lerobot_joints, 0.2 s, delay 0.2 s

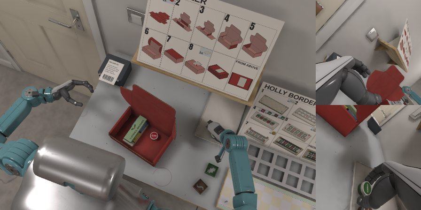R joints 47 54 -55 90 78 -47 -41, 520 -280 884, 16 -10 -98, 50 86 0, 44, tips 15 17 125, 21 76 126, 5 76 125. L joints -15 49 8 104 143 -51 -6, 382 264 1041, -6 -100 -1, -100 6 0, 60, tips 15 -10 124, 21 -84 125, 4 -84 125. Torso joints 360. Base. Camera 9 -245 2281, 35 17 -92, 44 -90 0
{"right_j1.pos": 46.8, "right_j2.pos": 53.6, "right_j3.pos": -55.1, "right_j4.pos": 89.6, "right_j5.pos": 77.6, "right_j6.pos": -47.2, "right_j7.pos": -40.9, "right_grip.pos": 46, "right_thumb_x.pos": 15.1, "right_thumb_y.pos": 16.9, "right_thumb_z.pos": 124.6, "right_index_x.pos": 20.8, "right_index_y.pos": 75.8, "right_index_z.pos": 125.7, "right_middle_x.pos": 4.5, "right_middle_y.pos": 76.2, "right_middle_z.pos": 125.1, "left_j1.pos": -14.5, "left_j2.pos": 49.3, "left_j3.pos": 7.6, "left_j4.pos": 104.3, "left_j5.pos": 142.5, "left_j6.pos": -50.8, "left_j7.pos": -6.0, "left_grip.pos": 62, "left_thumb_x.pos": 14.9, "left_thumb_y.pos": -9.6, "left_thumb_z.pos": 124.3, "left_index_x.pos": 20.9, "left_index_y.pos": -84.2, "left_index_z.pos": 125.3, "left_middle_x.pos": 3.8, "left_middle_y.pos": -84.5, "left_middle_z.pos": 125.4, "t1.pos": 359.9, "forward.pos": 0.0, "left.pos": 0.0, "turn_left.pos": 0.0}

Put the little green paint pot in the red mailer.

{"right_j1.pos": 46.7, "right_j2.pos": 53.5, "right_j3.pos": -55.1, "right_j4.pos": 89.5, "right_j5.pos": 77.5, "right_j6.pos": -47.1, "right_j7.pos": -40.9, "right_grip.pos": 34, "right_thumb_x.pos": 15.1, "right_thumb_y.pos": 22.9, "right_thumb_z.pos": 124.6, "right_index_x.pos": 20.8, "right_index_y.pos": 69.8, "right_index_z.pos": 125.7, "right_middle_x.pos": 4.5, "right_middle_y.pos": 71.2, "right_middle_z.pos": 125.1, "left_j1.pos": -14.5, "left_j2.pos": 49.3, "left_j3.pos": 7.6, "left_j4.pos": 104.3, "left_j5.pos": 142.5, "left_j6.pos": -50.8, "left_j7.pos": -6.0, "left_grip.pos": 63, "left_thumb_x.pos": 15.0, "left_thumb_y.pos": -9.3, "left_thumb_z.pos": 124.2, "left_index_x.pos": 20.8, "left_index_y.pos": -84.9, "left_index_z.pos": 125.4, "left_middle_x.pos": 3.8, "left_middle_y.pos": -84.9, "left_middle_z.pos": 125.3, "t1.pos": 359.9, "forward.pos": 0.2, "left.pos": 0.0, "turn_left.pos": 0.0}
